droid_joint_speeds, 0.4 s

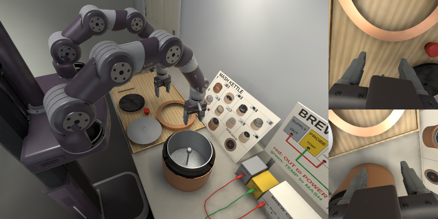R joints -12 58 21 66 0 35 -71, 530 -90 154, -1 0 -100, 99 -11 -1, 70. L joints 6 59 29 68 1 25 -86, 502 233 101, 0 0 -100, -98 -18 0, 70. Torso joints 928. Base. Camera 151 -585 819, 29 65 -70, 91 -40 0

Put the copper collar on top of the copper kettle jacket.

[-0.12, 0.53, -0.20, -0.50, -0.02, 0.16, -0.48, 0.25, 0.00, -0.01, 0.00, 0.01, 0.00, -0.01, 0.00, 0.26, 0.000, 0.000, 0.000, 0.000]
